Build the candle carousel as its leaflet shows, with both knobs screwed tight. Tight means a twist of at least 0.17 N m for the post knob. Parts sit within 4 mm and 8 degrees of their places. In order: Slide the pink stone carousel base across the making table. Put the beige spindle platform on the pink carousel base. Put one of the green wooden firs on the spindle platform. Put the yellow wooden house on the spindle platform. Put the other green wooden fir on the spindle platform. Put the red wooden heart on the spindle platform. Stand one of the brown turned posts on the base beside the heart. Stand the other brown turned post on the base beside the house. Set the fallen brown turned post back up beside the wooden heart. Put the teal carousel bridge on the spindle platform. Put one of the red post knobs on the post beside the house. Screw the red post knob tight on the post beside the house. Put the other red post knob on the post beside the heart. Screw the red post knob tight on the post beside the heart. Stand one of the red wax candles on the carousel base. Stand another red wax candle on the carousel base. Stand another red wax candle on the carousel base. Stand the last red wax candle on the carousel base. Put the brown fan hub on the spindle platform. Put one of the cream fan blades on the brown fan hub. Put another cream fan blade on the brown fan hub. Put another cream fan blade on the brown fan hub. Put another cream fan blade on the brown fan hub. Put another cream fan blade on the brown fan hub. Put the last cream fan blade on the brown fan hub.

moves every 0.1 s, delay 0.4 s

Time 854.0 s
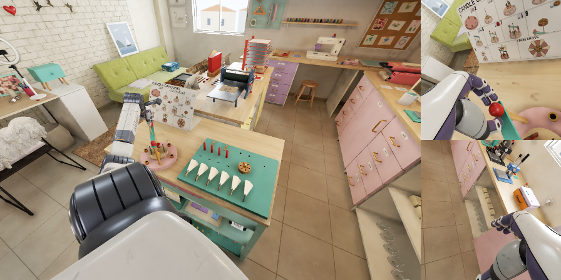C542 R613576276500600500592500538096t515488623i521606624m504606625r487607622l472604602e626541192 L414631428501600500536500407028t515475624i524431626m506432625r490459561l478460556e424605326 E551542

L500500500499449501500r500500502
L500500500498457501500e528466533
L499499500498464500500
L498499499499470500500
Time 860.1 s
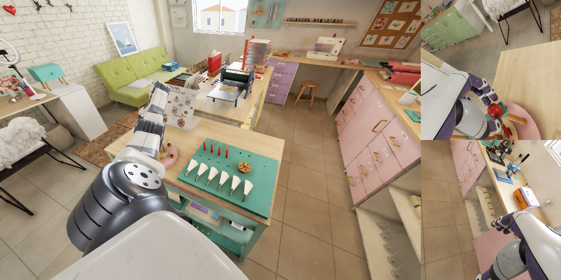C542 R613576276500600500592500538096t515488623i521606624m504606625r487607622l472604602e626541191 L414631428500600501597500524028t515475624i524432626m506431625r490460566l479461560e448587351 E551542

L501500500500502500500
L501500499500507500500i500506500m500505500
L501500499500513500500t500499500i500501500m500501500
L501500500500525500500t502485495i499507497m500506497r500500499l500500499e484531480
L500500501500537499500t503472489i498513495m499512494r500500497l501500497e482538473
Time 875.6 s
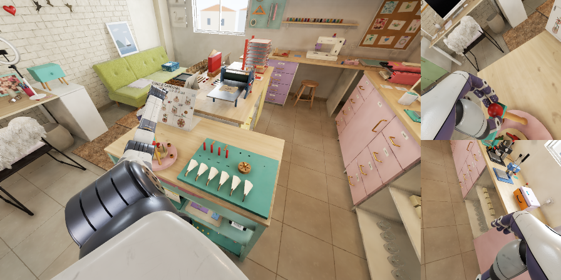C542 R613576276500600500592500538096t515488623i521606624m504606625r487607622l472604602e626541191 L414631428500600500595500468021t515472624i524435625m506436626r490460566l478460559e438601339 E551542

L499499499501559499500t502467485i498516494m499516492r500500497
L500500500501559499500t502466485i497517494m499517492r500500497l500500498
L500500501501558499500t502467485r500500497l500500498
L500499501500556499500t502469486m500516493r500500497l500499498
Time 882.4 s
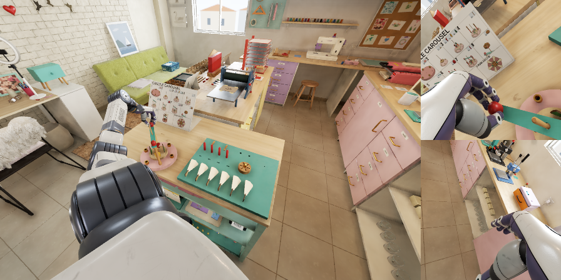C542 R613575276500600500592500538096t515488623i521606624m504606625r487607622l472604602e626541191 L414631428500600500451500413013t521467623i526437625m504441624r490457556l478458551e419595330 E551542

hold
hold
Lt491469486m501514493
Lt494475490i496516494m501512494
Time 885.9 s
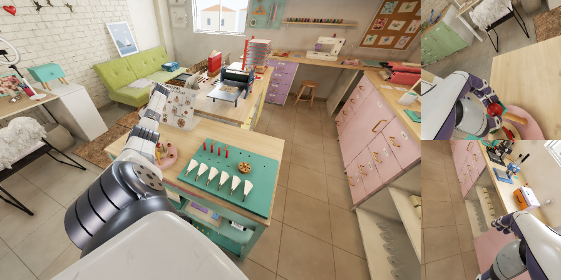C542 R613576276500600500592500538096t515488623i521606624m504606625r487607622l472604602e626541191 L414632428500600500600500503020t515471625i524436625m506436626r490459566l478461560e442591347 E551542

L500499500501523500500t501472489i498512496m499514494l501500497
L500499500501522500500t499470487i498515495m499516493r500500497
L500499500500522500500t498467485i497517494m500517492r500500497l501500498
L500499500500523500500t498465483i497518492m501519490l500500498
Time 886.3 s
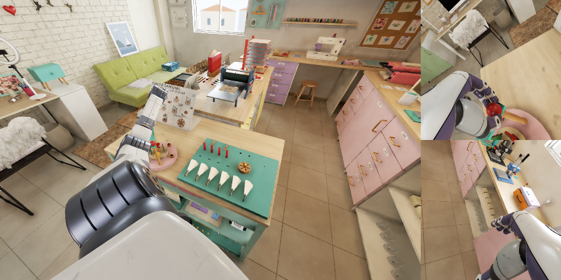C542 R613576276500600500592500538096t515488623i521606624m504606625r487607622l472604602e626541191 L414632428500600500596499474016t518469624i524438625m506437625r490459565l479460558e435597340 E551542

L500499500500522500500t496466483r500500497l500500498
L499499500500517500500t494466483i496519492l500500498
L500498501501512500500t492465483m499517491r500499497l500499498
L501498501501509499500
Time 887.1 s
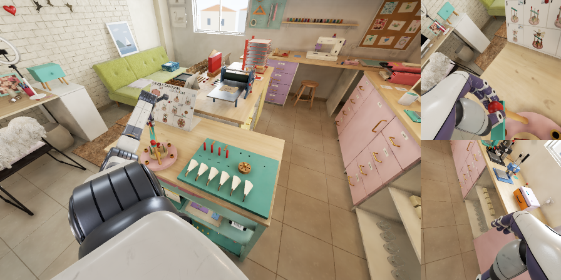C542 R613576276500600500592500538096t515488623i521606624m504606625r487607622l472604602e626541191 L414632428500600500570500429013t525466624i525437625m506440625r490459558l478460553e425602330 E551542

Lt486466482r500498499
hold
hold
Lt488467483i497518493
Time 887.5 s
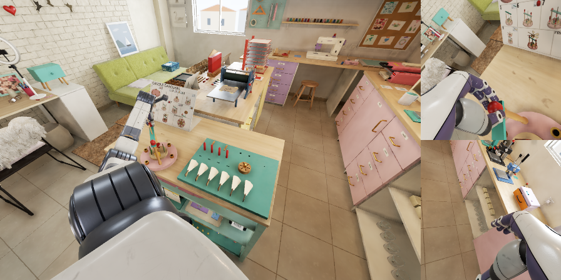C542 R613576276500600500592500538096t515488623i521606624m504606625r487607622l472604602e626541191 L414632428500600500567500426012t524466624i524437625m505440625r490458556l478459551e424603329 E551542

L500500500501497499500t495484495i499509498m500508497
L501500500501494499500t500501500i499500500m500499500
L501500500500495499500t500502500i499498500m500498500
Lt500504500i500496500m500495500
Lt497512500i500488500m500488500r500502502l500501502
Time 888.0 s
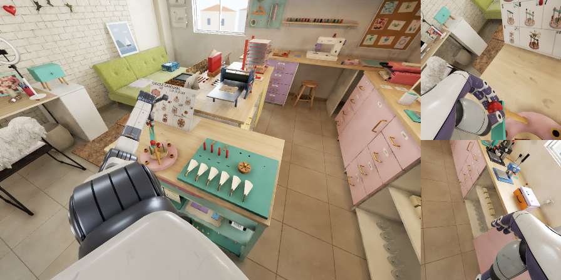C542 R613576276500600500592500538096t515488623i521606624m504606625r487607622l472604602e626541191 L414632428499600500568500427012t524466624i525437625m505440625r490457556l478458551e425603329 E551542

L499500500500500500500t493517500i500486500m501483500r500501504l501502503
Lt492512500i499493500m501489500r500502507l501503504
L500500500t495504500m501496500l501501505
Lt497500500r500500503
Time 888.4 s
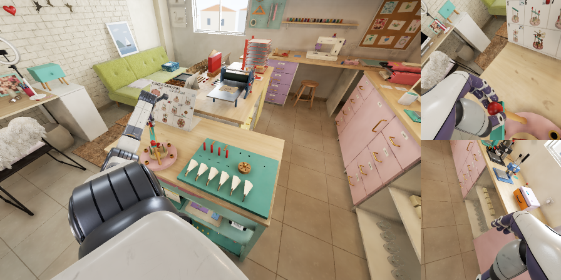C542 R613576276500600500592500538096t515488623i521606624m504606625r487607622l472604602e626541191 L414632428500600500572500431021t524470624i524433625m505436625r490457556l478458551e425603330 E551542

L500497500t499499500r500500502l500500503
L500488500t499499500r500500502
L503480501500501500500l500500502
L509477502500504500500r500501502
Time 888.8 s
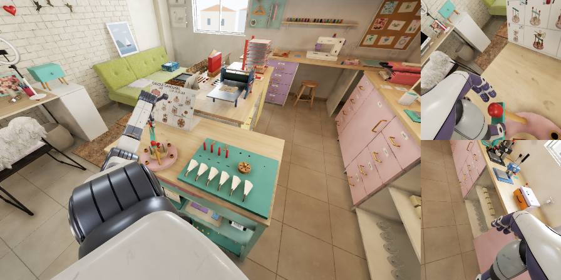C542 R613576276500600500592500538096t515488623i521606624m504606625r487607622l472604602e626541191 L414632428500600500572500431046t516484624i524423625m506423625r490459563l479461557e425603330 E551542

L520481502500508500500
L536489501500514500500
L549499500500519500500
L559509497500521500500
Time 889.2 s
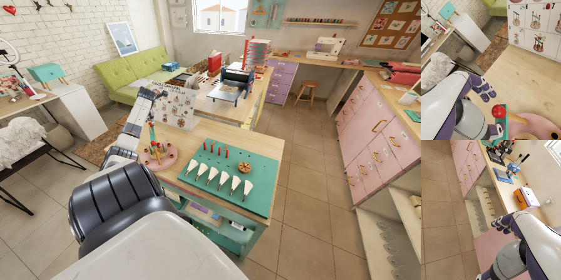C542 R613576276500600500592500538096t515488623i521606624m504606625r487607622l472604602e626541191 L415627428500600500571500430044t515483624i524424625m506423625r490459565l479461559e425601331 E551542

L562516494500521500500e506512494
L562521490500520499500
L559524487500519499500
L559528486500518499500
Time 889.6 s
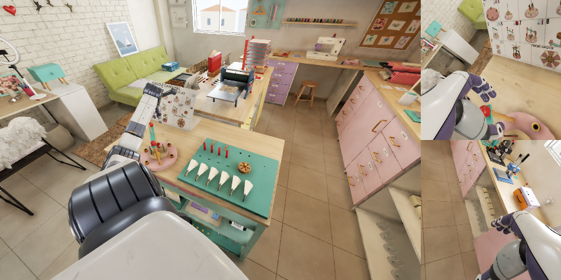C542 R613576276500600500592500538096t515488623i521606624m504606625r487607622l472604602e626541192 L430623429500600500555500417044t515483624i524424626m506423625r490460566l479461560e426602331 E551542

L558529487500518500500
L558530488499517500500
L558530490500513499500
L556530493500508499500
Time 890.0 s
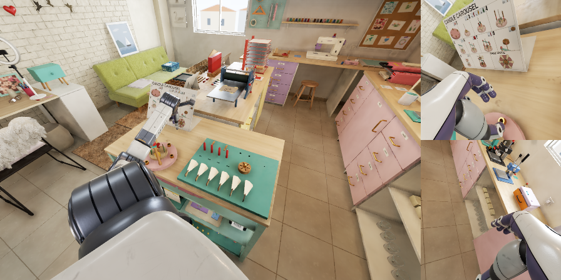C542 R613576276500600500592500538096t515488623i521606624m504606625r487607622l472604602e626541192 L455632425500600500531500405044t515483624i524424626m506423625r490460566l479461560e429607329 E551542

L550527495500504499500
L537521497
L524515498
L510507499
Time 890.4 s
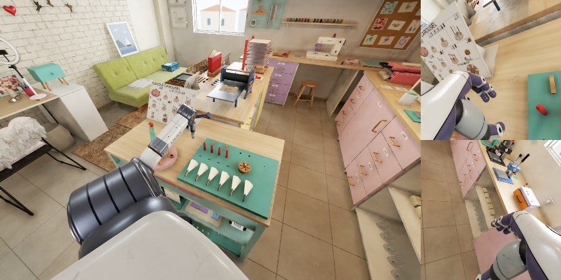C542 R613576276500600500592500538096t515488623i521606624m504606625r487607622l472604602e626541192 L478644420500600500510500401044t515483624i524424626m506423625r490460566l479461560e436613327 E551542

L503502499500500500500
hold
hold
L498512500t500497500i500503500m501503500
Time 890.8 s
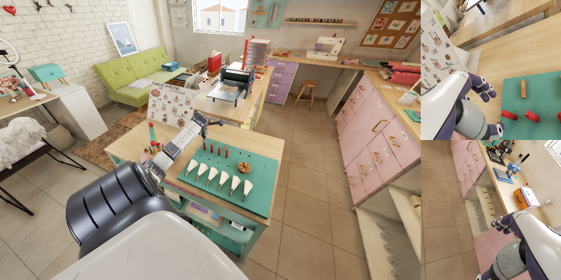C542 R613576276500600500592500538096t515488623i521606624m504606625r487607622l472604602e625541191 L492652419501600500508500400044t515483624i524424626m506423625r490460566l479461560e445617328 E551542

L498524501t500495500m500502500l500500499
L498530500t501484497i499508498m500507498r500500498l500500498
L499525500t500495499i500503499m500503499r500500499l501500500
L500516500t499504501i500499501m500500501r500500501
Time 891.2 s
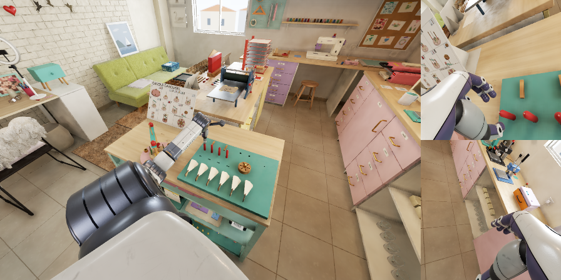C542 R613576276500600500592500538096t515488623i521606624m504606625r487607622l472604602e626541191 L492652419500600500508500400044t515482624i524424626m506423625r490460566l479461560e446618328 E551542

Li501497501r500500501l500500501
Lt500505501
hold
hold
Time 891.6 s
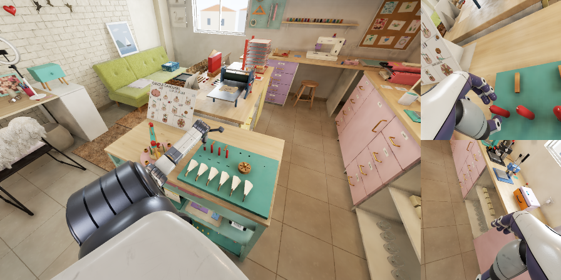C542 R613576276500600500592500538096t515488623i521606624m504606625r487607622l472604602e626541191 L491663419500600499508499400028t516473623i523430624m506429624r490460565l479461559e447620326 E551542

Lt500494500i500505500m500505500
hold
Lt500494500i500505500m500506500
Lt500495500i500505500m500506500
Lt500495500i500505500m500506500
Lt500495500i500505500m500506500
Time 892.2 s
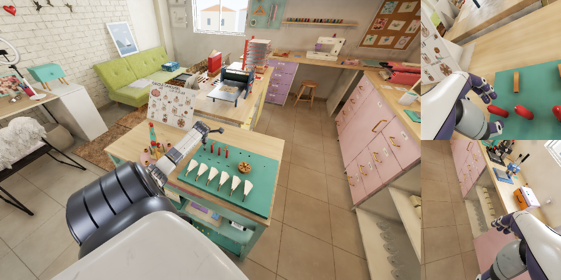C542 R613576276500600500592500538096t515488623i521606624m504606625r487607622l472604602e626541191 L492663419500600500508500400035t515478625i524428625m506428626r490460566l479461560e447620325 E551542

Lt500495500i500505500m500506500
Lt500495500i500505500m500506500
Lt500495500i500505500m500506500
Lt500495500i500505500m500506500
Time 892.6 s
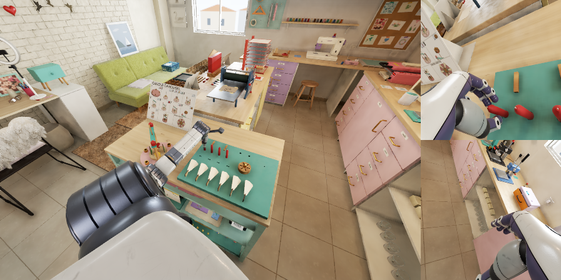C542 R613576276500600500592500538096t515488623i521606624m504606625r487607622l472604602e626541191 L492663419500600500508500400020t515471625i524436625m506436626r490460566l479461560e447620325 E551542

Lt500498499i500501500m500501499
Lt500492497i499502499m500503498r500500499l500500499
Lt501487495i498505498m500505497r500500497l501500497
Lt501485494i498507497m500507496
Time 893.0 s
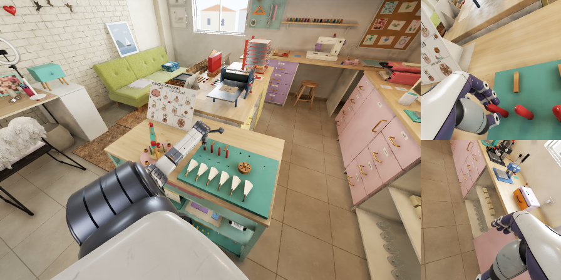C542 R613576276500600500592500538096t515488623i521606624m504606625r487607622l472604602e626541191 L492663419500600500508500400008t515465625i524441626m506443626r490460566l479461560e447620325 E551542

Lt501486495r500500497l501499497
Li499508497m499507497r500500497
L500496499r500500497l500500498
L500488500r500500497l500500498
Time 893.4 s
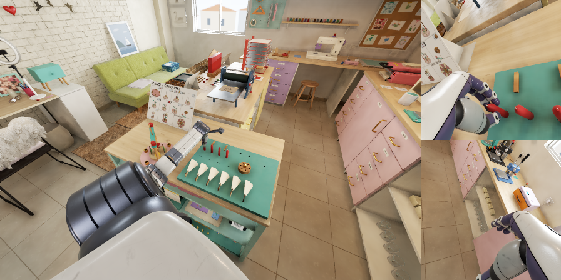C542 R613576276500600500592500538096t515488623i521606624m504606625r487607622l472604602e626541191 L491663419500600500508500400006t515464624i524442626m506444626r490460565l479461558e447620325 E551542

L497481500
L493476501r500499497l500499498
L487474499e485491504
L480469497
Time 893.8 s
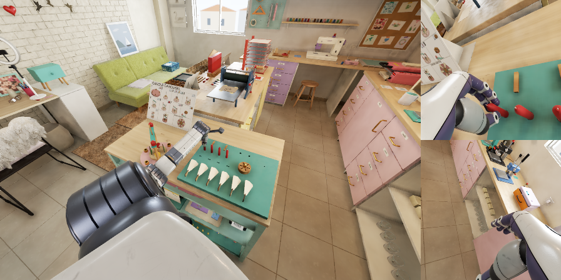C542 R613576276500600500592500538096t515488623i521606624m504606625r487607622l472604602e626541191 L492663419500600500508500400005t515463624i524442625m506445625r491460561l479460555e447620325 E551542

L470464493r499499499l500499498
L462457489
L455452486
L452452484i498508497m500505498r500499499
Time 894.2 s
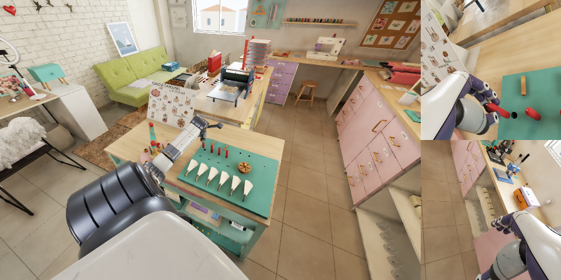C542 R613576276500600500592500538096t515488623i521606624m504606625r487607622l472604602e626541191 L489654419500600500508500400004t515463624i524442625m506446625r491459558l479459553e444618327 E551542

L449455483
L446460483
L444464482500501501500
L442468480
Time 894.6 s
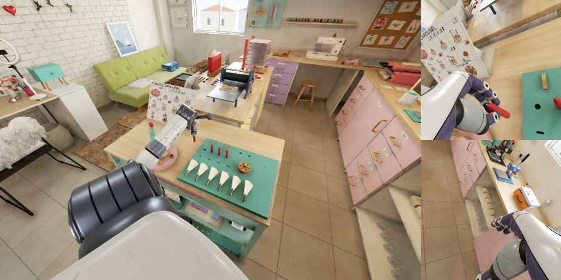C542 R613576276500600500592500538096t515488623i521606624m504606625r487607622l472604602e626541191 L475638415501600500508500400004t515463624i524442625m506446625r490459557l478458551e431613324 E551542

L440473480500501500500
L437479483500502500500
L434490487
L434503491501502501500
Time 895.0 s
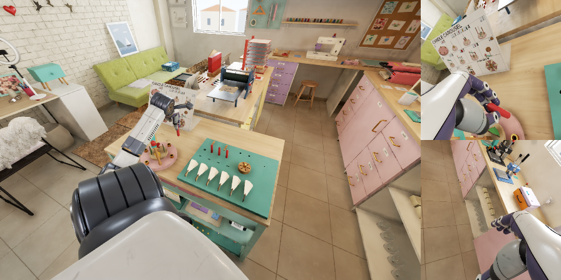C542 R613576276500600500592500538096t515488623i521606624m504606625r487607622l472604602e626541191 L454621408500600501508501400004t515463624i524442625m506446625r490458556l478458551e420610318 E551542

L439518498
L445533507501502500500
L456545516501502500500
L468553523501502501500
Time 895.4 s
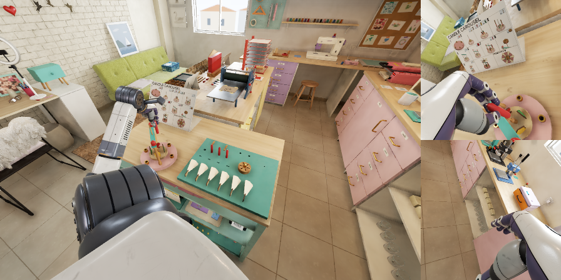C542 R613576276500600500592500538096t515488623i521606624m504606625r487607622l472604602e626541192 L429612401500600501505501400004t515463624i524442625m506446625r490458556l478458551e414610310 E551542

L479557527501501501500
L489558526
L495553520
L499544513501500501500
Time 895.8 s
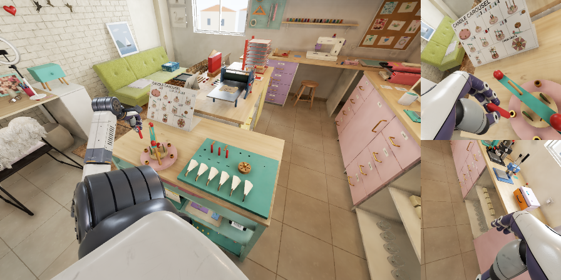C542 R613576276500600500592500538096t515488623i521606624m504606625r487607622l472604602e626541192 L407623403501600503502503400004t515463624i524442625m506446625r490458556l478458551e413611305 E551542

L501528506
L501514502
hold
L501500501501500500500
